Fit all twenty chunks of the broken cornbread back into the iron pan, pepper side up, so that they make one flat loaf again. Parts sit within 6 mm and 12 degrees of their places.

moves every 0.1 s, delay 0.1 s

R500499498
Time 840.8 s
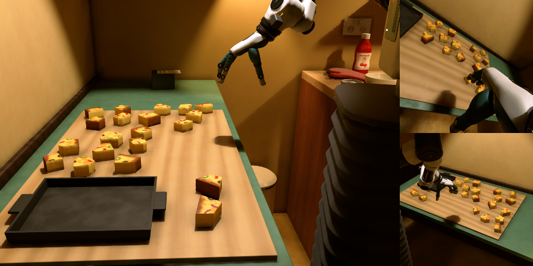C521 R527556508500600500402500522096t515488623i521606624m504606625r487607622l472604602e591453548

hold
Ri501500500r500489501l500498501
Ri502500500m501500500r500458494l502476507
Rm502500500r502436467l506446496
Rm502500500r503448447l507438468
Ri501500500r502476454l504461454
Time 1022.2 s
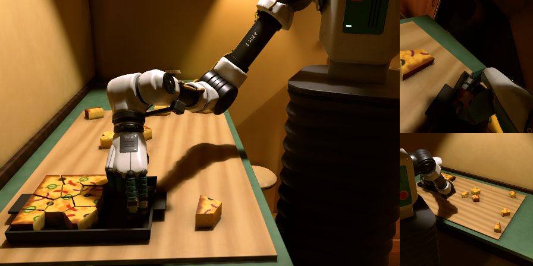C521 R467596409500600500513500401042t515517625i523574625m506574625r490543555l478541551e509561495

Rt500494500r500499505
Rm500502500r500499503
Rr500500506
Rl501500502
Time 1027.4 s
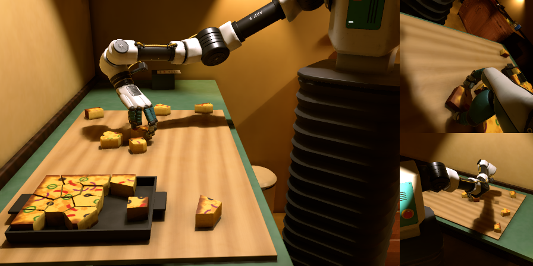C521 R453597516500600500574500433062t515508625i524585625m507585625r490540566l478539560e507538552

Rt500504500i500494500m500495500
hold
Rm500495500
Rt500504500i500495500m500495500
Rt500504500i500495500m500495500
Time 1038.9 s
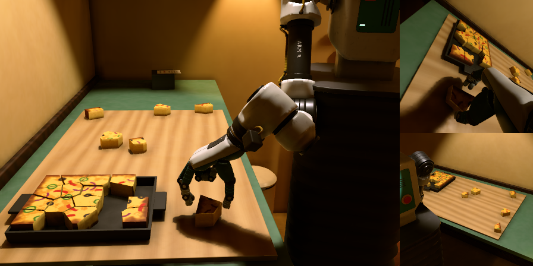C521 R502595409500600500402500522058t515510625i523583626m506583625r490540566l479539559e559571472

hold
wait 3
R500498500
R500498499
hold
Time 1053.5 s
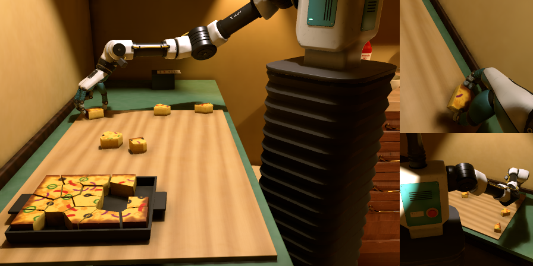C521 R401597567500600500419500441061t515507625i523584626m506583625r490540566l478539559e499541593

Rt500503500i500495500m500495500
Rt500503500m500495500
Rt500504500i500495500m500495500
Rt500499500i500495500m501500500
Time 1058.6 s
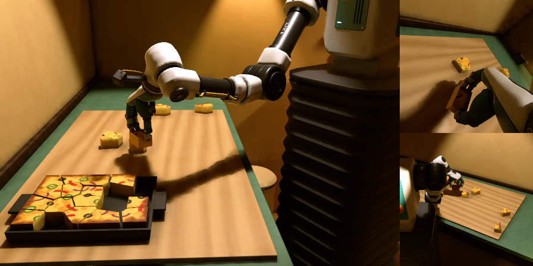C521 R459584476500600500442500582052t515510624i524577626m506577625r490543556l478542551e541554496

B526562460
B527563459
B528566457
B529567457
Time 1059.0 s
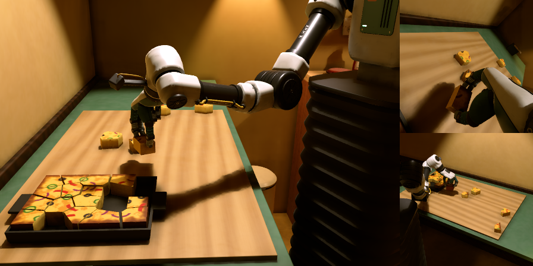C521 R463584465500600500453500588052t515510624i524577626m506577625r490543556l478542551e546554476

B529567457
B529567456
B528566457
B528565458
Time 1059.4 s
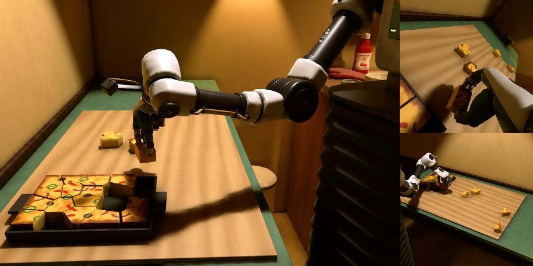C521 R465584453500600500465500594052t515510624i524577626m506577625r490543556l478542551e549554453

B527564459
B526562460
B525558462
B524556464
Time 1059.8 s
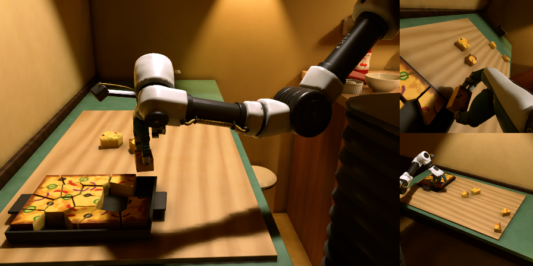C521 R466584442500600500476500597052t515510624i524577626m506577625r490543556l478542551e549554432

B521551467
B519547470
B517542473
B515537476
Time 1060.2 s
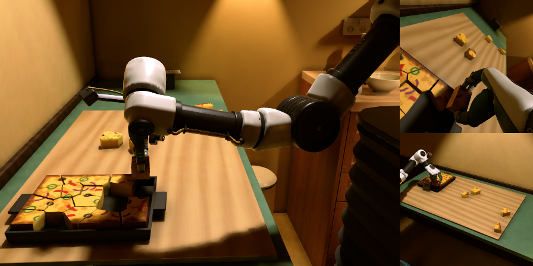C521 R465584432500600500487500599052t515510624i524577626m506577625r490543556l478542551e547555411

B512530480
B510526483
B508520487
B505513492
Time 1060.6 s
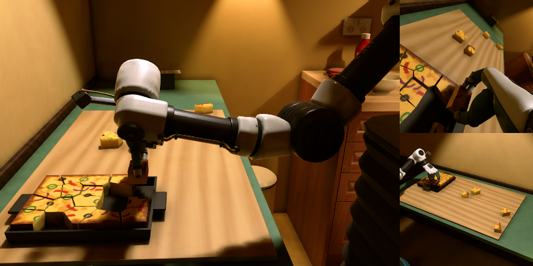C521 R465584428500600500492500600052t515510624i524577626m506577625r490543556l478542551e546555403

B503506496
hold
hold
hold
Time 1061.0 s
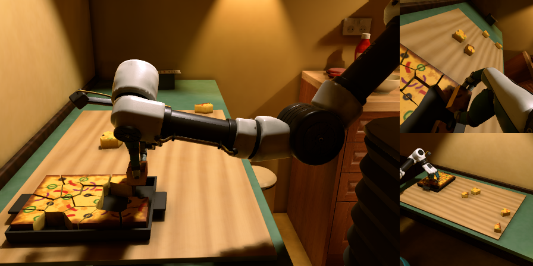C521 R465584428500600500493500600052t515510624i524577626m506577625r490543556l478542551e545555401

hold
hold
hold
hold
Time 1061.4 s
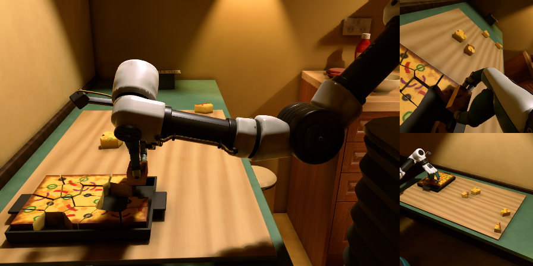C521 R465584428500600500493500600052t515510624i524577626m506577625r490543556l478542551e545554401

hold
hold
R503499502
R504500505500500499500t501510500i499495499
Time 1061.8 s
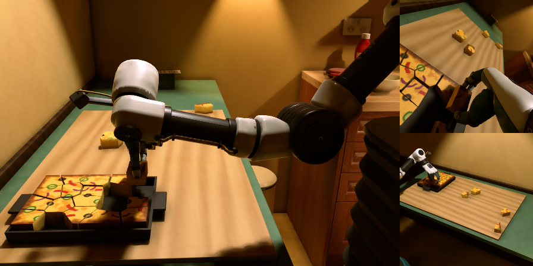C521 R465584428500600500493500600052t515510624i524577626m506577625r490543556l478542551e545554401

R505501508500500498500
R505500510500501498500
R505500509
R505500507501500499500
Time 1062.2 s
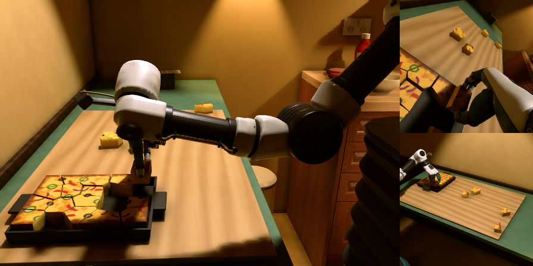C521 R466585432502600500493500600052t516510624i524577625m506577625r490543556l478542551e545555403

R504501504
R503501502500500499500
R502502500
R501504499
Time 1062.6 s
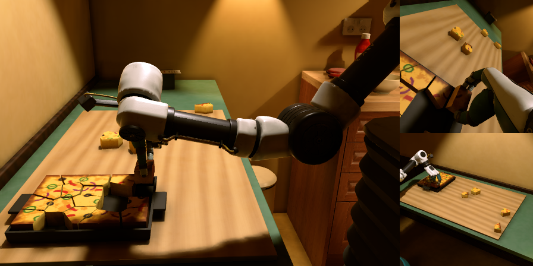C521 R468586434504600500493500600052t516510624i524577625m506577625r490543556l478542551e546556404

R500506499
R500507499
R500506500
R501506500
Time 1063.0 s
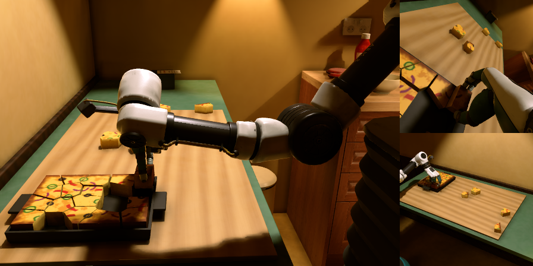C521 R467590433504600500493500600052t516510624i524577625m506577625r490543556l478542551e546556405

R501506500
R501507499
R501505499
R501503499
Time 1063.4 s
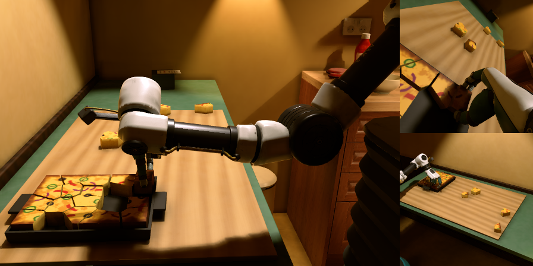C521 R467593434504600500493500600052t516510624i524577625m506577625r490543556l478542551e547557405

R501502499t499510500
R502501500
R502500500
hold
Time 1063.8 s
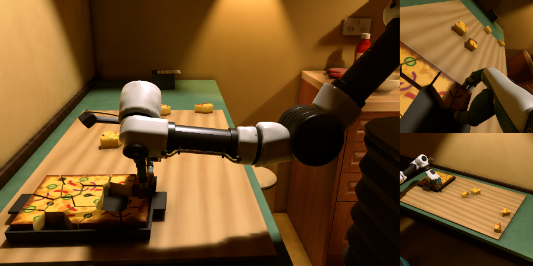C521 R467595434504600500493500600052t515509625i524576625m507576625r490543556l478542551e547557405

hold
Rt500505500i500498500m500498500
Rt500500499i500500501m500499500
Rt500498500i500502500m500502500
R501499499t500496500i500504500m500504500
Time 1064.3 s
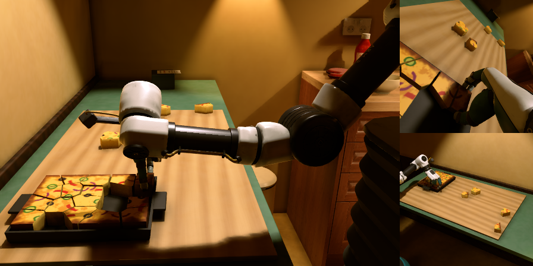C521 R467595434504600500493500600055t515507624i524577626m507577625r490543556l478542551e547557405

Rt500495501i500509500m500511500r500499502l500499501
Rt500496500i500508500m500509500r501497503l500500503
Rt500501500r500498506l500499503
Rt500504500r500499504l501498506
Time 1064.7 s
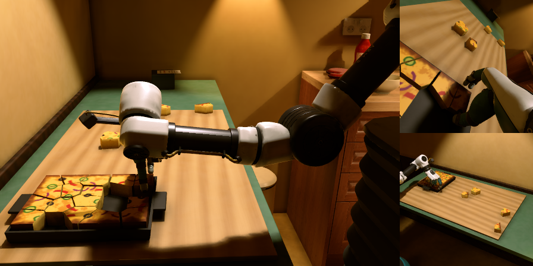C521 R467595434504600500493500600068t515503625i524586625m507586625r490540559l478541553e547557405

Rt500504500r500500503
Rr500500502l500500503
R501492499500500501500r500500502l500500502
R501480499500500502500r500500502
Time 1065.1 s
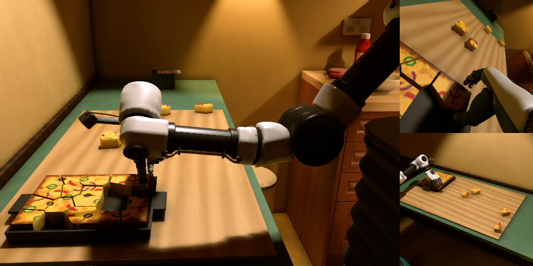C521 R467595434504600500493500600065t515507625i524586625m507587625r490540562l478540558e547557405

R500474507500497503500r500500502
R497475520500490503500r500500502
R494483537500483501500r500500502l501500501
R491491552500477500500
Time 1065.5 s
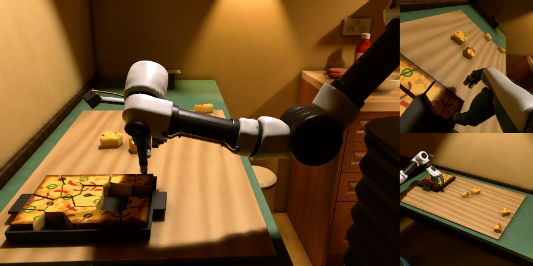C521 R465585442500600500480500598065t515507625i524586625m507587625r490540565l478539559e548559411

R489497561500473500500
R488498563500471501500
R488497561500471501500
R489497559500471501500
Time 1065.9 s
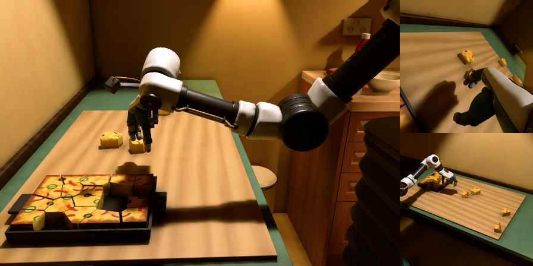C521 R460585468501600500442501582065t515507625i524586625m507587625r490540566l479539560e550559435

R490497553501475501500
R493497538500482501500
R496497522500489501500
R499498508
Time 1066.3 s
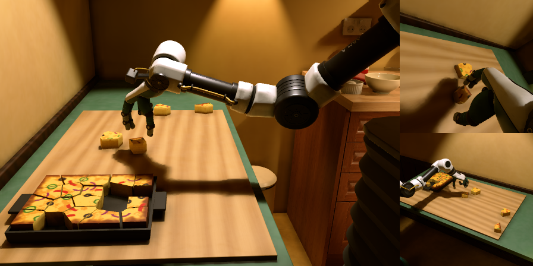C521 R456584485501600500422501563065t515507625i524586625m507587625r490540566l479539560e551554448

hold
hold
hold
B500498498
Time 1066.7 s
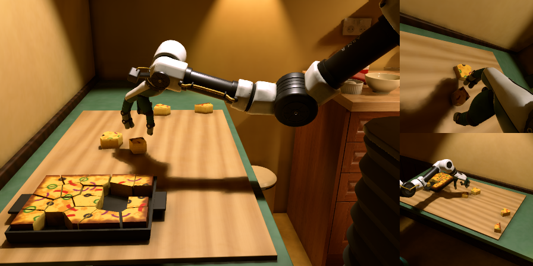C521 R456584486500600500421500562065t515507625i524586625m507587625r490540566l479539560e552554450

B501491491
B503481481
B504470472
B505462464
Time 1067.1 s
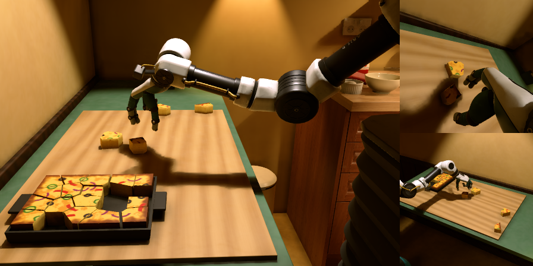C521 R460584497500600501424499565065t515507625i524586625m507587625r490540566l479539560e553553456

B505455457
B505451453
B505449450
B505449450
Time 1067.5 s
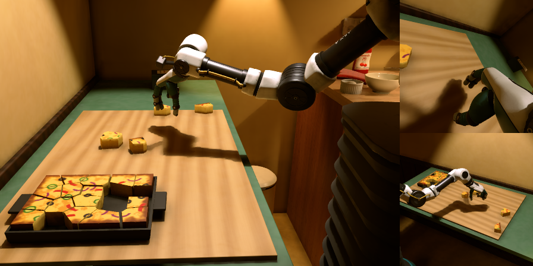C521 R474585536500600500433500574065t515507625i524586625m507587625r490540566l479539560e561553480

B505451452
B505456456
B504461462
B504469471
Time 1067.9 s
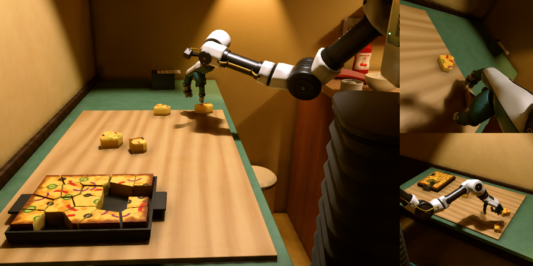C521 R497585576500600500445500584065t515507625i524586625m507587625r490540566l479539560e576554511

B503479479
B501490489
hold
hold
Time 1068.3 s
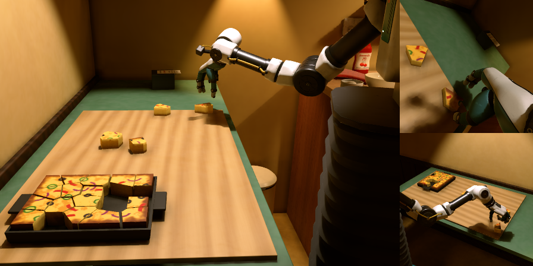C521 R504584586500600500448500586065t515507625i524586625m507587625r490540566l479539560e580554518

hold
hold
hold
hold
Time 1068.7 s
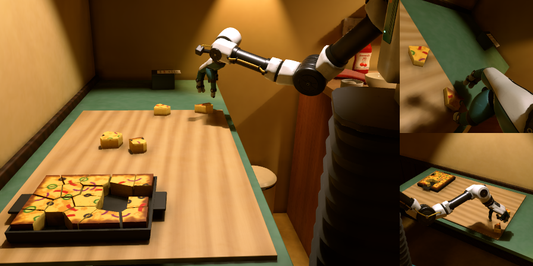C521 R504584585500600500448500586065t515507625i524586625m507587625r490540566l479539560e580554518

hold
hold
hold
hold
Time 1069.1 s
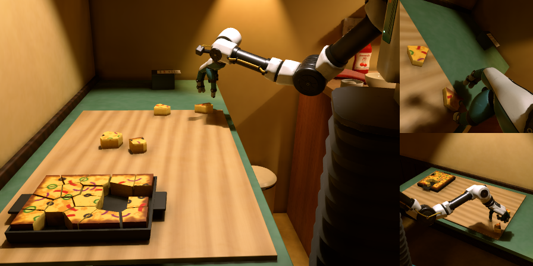C521 R504584586500600500448500586065t515507625i524586625m507587625r490540566l479539560e580554518

R499502500t500503500i500495500m500495500
R497508501
R498518500t500503500i500495500m500495500
R499524499t500503500m500497500
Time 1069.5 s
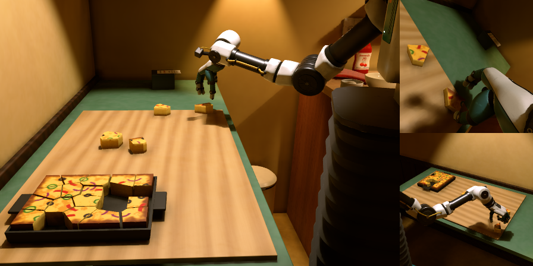C521 R503589586500600500448500586057t515509625i524581625m507582625r490540566l479539560e579554517

R501522498t500503500
R501515498t500502500i500498500m500498500
R501507499t500506499i500496500m500496499r500500498l500500498
Rt500501500i500499500m500499500r500501500l500499500
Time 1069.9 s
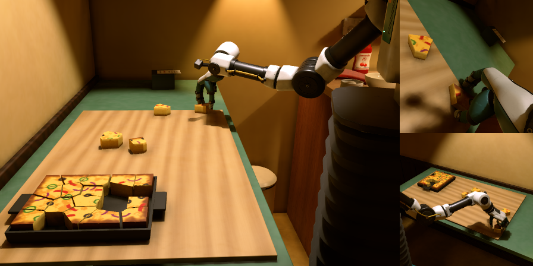C521 R503596586500600500448500586053t515512625i524580625m507580625r490540566l479539560e579555515

Ri500501500m500501500r500500501
Rr500500501l500500501
Ri500502500
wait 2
R501497499
hold
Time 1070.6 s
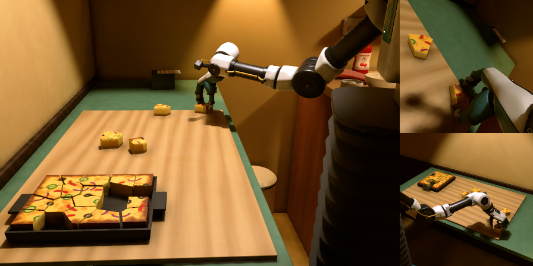C521 R503596586500600500448500586053t515513625i524580625m507580625r490540566l479539560e579555515

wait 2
Rt500505500i500495500m500495500
hold
Rt500505500i500495500m500495500
Rt500505500i500495500m500495500
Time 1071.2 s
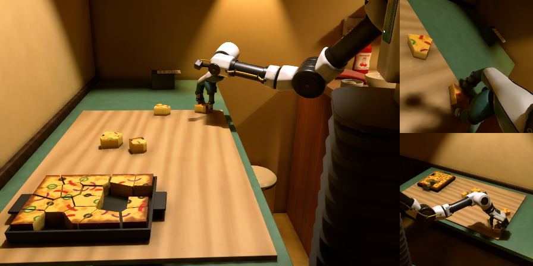C521 R503596586500600500448500586046t515516625i524577625m507577625r490540566l479539560e579555515

Rt500504500i500495500m500495500
Rt500505500i500495500m500495500
Rt500505500i500495500m500495500
Rt500501500i500495500m500498500
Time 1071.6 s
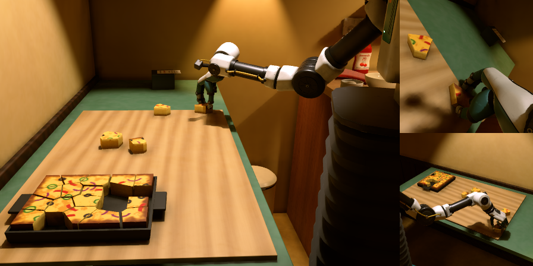C521 R503596586500600500448500586036t515520625i524571625m507571625r490540566l479539560e579555515

Rt500504499i500499499
Rt500509498i499498499m500497499r500500498l500500498
Rt500511497i499497499m500496498r500500497l501500497
Rt500510498i499495499
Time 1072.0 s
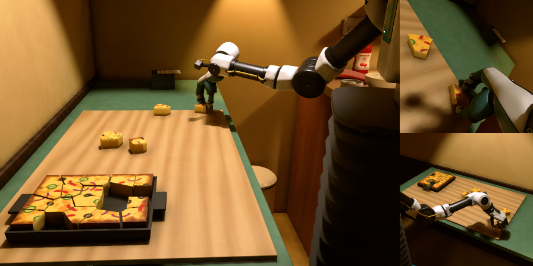C521 R503596586500600500448500586034t515522625i524571625m507570626r490540565l478539559e579555515

R501493499m499495498r500500497l501501497
R501485499r500500497
R502476499500498500500l500500498
R503469499500496500500m500495499r500500497l500500498
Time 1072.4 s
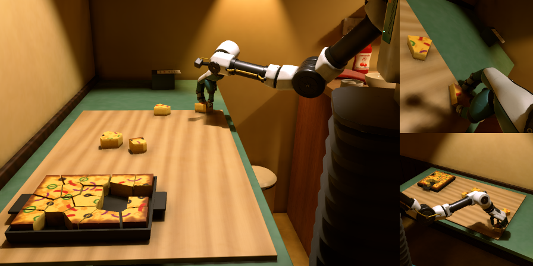C521 R503594586500600500448500586033t515522624i523570625m506570625r490540562l479540556e579554516

R507473501500490500500
R513484502500481500500r500501497l500501498
R517493503500475500500
R519497503500472500500
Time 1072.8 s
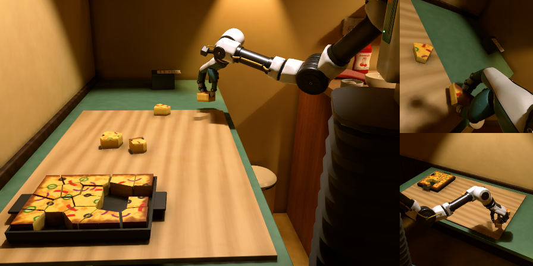C521 R506585587500600500436500577033t515522624i523570625m506570625r490540559l479540553e585553521

R517498503499475500500r500501498l500501498
R513498502499481500500
R507498500500489500500
Rr499502499
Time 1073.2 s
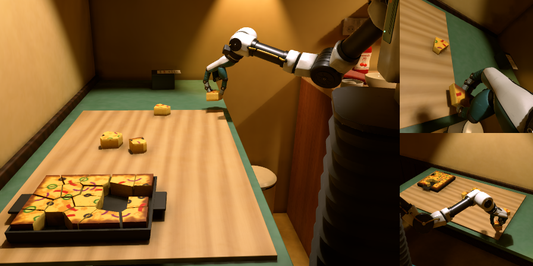C521 R513584589501600500412501548033t515522624i523570625m506570625r490542556l478542551e597549530

hold
hold
R501498499
hold
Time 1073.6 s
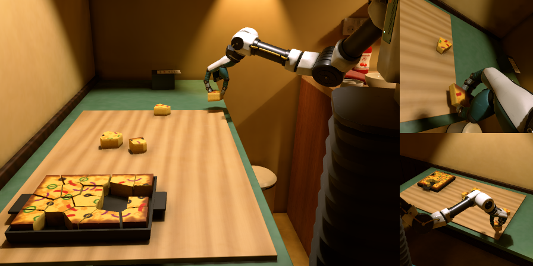C521 R513584589500600500412500547033t515522624i523570625m506570625r490543556l478542551e597549530

hold
B500499503
B499498509
B499496517
B498494524
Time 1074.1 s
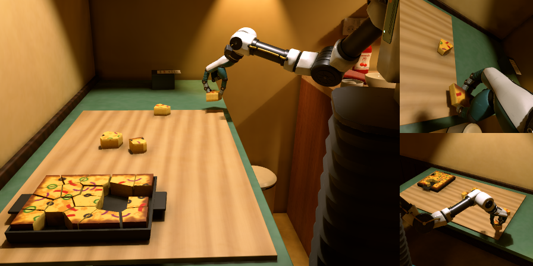C521 R510584588500600500411500545033t515522624i523570625m506570625r490543556l478542551e597549531

B498493530
B497492536
B497490542
B497489548
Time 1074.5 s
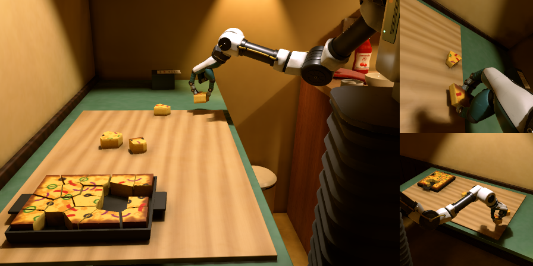C521 R495584579500600500406500535033t515522624i523570625m506570625r490543556l478542551e586549533

B497487554
B496486559
B496485564
B496484568
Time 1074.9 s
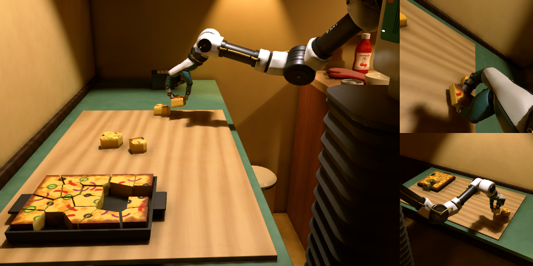C521 R473584563500600500402500518033t515522624i523570625m506570625r490543556l478542551e571549533

B495483572
B495483575
B495481579
B495481581
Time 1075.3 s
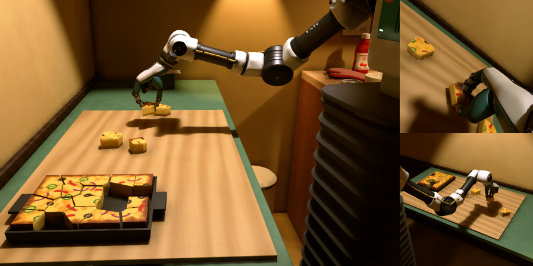C521 R452584541500600500400500499033t515522624i523570625m506570625r490543556l478542551e557549531

B495481583
B495480585
B495479585
B495480585
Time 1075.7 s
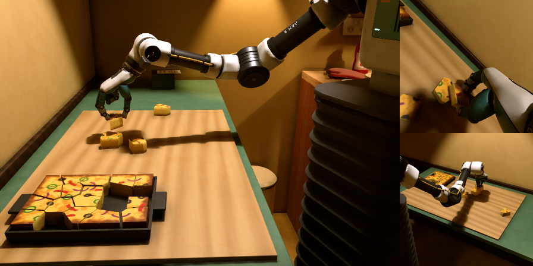C521 R430584503500600500404500470033t515522624i523570625m506570625r490543556l478542551e531549521

B495481584
B495480584
B495480583
B495481579
